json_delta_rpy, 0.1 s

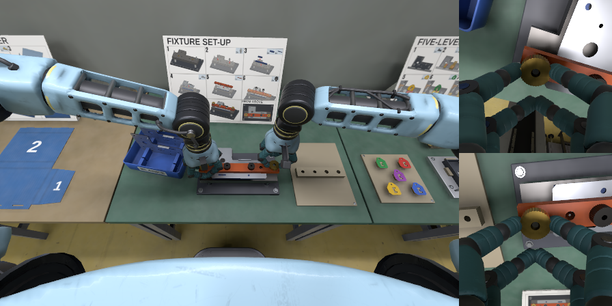R 398 -132 103, -1 0 -100, 7 100 0, 22, tips 18 -19 130, 19 19 131, -19 4 126, -19 -5 126. L 362 70 103, 0 0 -100, 28 -96 0, 22, tips 18 19 130, 19 -19 130, -19 -5 125, -19 5 126. Base. Head 0 58. Camera 123 0 583, 52 0 -85, 0 -100 0

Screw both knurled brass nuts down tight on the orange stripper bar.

{"right": {"position": {"x": -1.0, "y": -1.7, "z": 0.0}, "rotation": {"roll": 0.2, "pitch": 0.0, "yaw": -7.1}, "grip": 0.06}, "left": {"position": {"x": -0.3, "y": 2.1, "z": 0.0}, "rotation": {"roll": 0.0, "pitch": 0.0, "yaw": -6.7}, "grip": 0.07}}
